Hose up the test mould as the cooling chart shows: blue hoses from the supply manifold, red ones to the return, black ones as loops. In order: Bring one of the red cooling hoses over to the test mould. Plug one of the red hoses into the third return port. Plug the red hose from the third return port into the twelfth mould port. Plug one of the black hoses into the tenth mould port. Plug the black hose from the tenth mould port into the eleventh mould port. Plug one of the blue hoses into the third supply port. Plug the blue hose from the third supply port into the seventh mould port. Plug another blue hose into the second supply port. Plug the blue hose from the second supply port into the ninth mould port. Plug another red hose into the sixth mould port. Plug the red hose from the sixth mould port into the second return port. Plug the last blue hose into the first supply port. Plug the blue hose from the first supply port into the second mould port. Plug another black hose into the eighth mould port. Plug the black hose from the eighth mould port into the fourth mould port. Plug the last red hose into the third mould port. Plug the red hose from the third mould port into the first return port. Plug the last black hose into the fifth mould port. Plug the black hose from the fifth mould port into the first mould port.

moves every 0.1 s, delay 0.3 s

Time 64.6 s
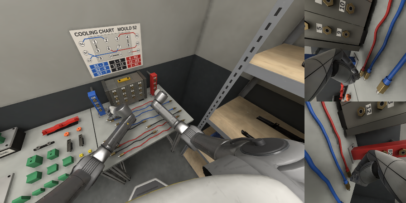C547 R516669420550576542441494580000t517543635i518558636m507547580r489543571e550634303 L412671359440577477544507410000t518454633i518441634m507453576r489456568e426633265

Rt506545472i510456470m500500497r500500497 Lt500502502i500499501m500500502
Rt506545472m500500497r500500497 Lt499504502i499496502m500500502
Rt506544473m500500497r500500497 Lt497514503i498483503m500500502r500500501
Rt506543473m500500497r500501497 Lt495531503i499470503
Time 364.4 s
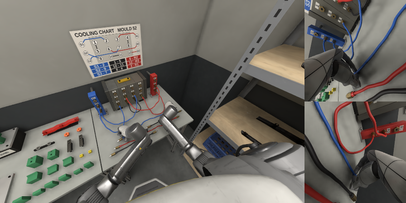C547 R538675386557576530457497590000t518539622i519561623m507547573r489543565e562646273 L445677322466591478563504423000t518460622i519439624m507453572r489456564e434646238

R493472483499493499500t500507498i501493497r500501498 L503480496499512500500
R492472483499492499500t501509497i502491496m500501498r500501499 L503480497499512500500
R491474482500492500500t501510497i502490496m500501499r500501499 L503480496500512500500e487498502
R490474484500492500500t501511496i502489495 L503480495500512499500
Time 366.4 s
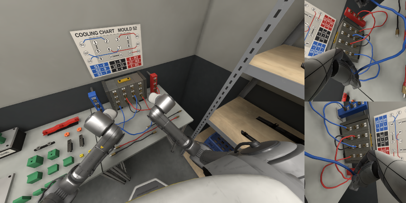C547 R502630367534576555418496556000t518539623i519561624m507548569r489546561e560644283 L433633325460591508484502401000t518460622i519439624m507451568r489453560e404638244

R472493500501489501500 L484492510500512499500
R470497502502487501500 L485496511500512499500
R470499502502487501500i501493497 L485499513500512500500
R471500503502487501500t501508497 L485500514501512500500
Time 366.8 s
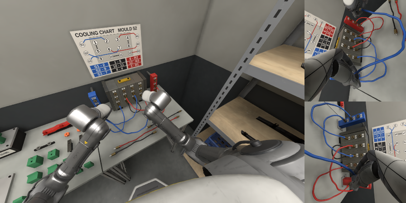C547 R491625366527576559411496546000t518539623i519561624m507548569r489546561e555641289 L426627328462591515467502406000t518460623i519439624m507451568r489453560e395633245

R470501504502486501500t501509497i502491496r500500499 L484500515501512500500
R470501505502486501500t501510496i502490495m500500499 L484500515500512499500
R470500505501486501500t501511496i502489495 L483501515500512500500
R471500505501486501500t501512495i502488494 L483501514501512500500
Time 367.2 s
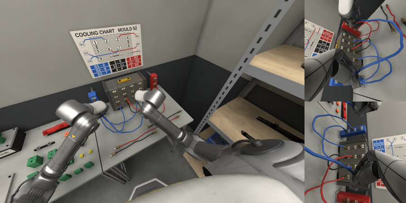C547 R478625368515574565404495528000t518539623i519561624m507548569r489546561e553640293 L419627334466592521451502413000t518460623i519439624m507451568r489453560e387629244

R470500505502485502500t501512495 L484501514501512500500
R471501505502485502500t501512495 L484501514500512499500
R473502506502486502500t501512495 L485501515500512499500
R475503508502486501500 L486502515501512500500
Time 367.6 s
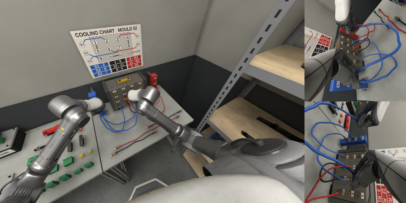C547 R465625370502573568401494509000t518539623i519561624m507548568r489546560e552636299 L412628341469591526437501422000t518460623i519439624m507451568r489453560e380624244

R477506509502486501500 L486505516501512500500
R479507509502486502500 L486507517500512500500
R482508509501488502500 L488508515500510500500
R486508508501490502500 L491508512500508500500
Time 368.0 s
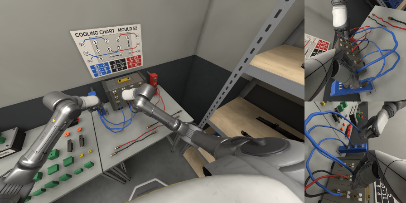C547 R453627373487571569401493489000t518539623i519561624m507548568r489546560e551632306 L406629348475591531425502434000t518460623i519439624m507451568r489453560e374618245

R490506506501492502500 L495507509501506500500
R494504504501494501500 L497504507501504500500
R497501502 L499502503
R500499501t501509497i501492496 L500500500500501500500t501491497i502508496m500500499
